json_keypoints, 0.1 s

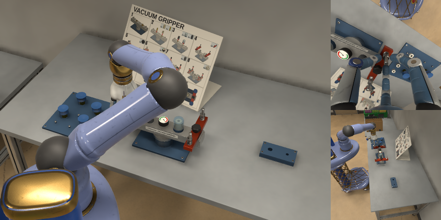R 363 -184 155, 0 -1 -100, 53 85 0, 23, tips 0 -19 146, 17 10 146, -17 10 146. Base. Camera -682 -165 1145, 72 -10 -68, -13 -99 1
{"arm": {"points": [363.0, -182.8, 275.1, 351.8, -202.0, 155.2, 374.7, -165.2, 155.0], "thumb": [0.0, -19.5, 146.4], "index": [17.1, 9.6, 146.3], "middle": [-17.1, 10.0, 146.3]}, "base": [0.0, 0.0, 0.000]}

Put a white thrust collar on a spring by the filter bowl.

{"arm": {"points": [363.4, -182.9, 293.7, 351.9, -202.3, 173.8, 375.2, -164.9, 173.7], "index": [17.0, 9.3, 146.3], "middle": [-17.5, 10.4, 146.9]}}
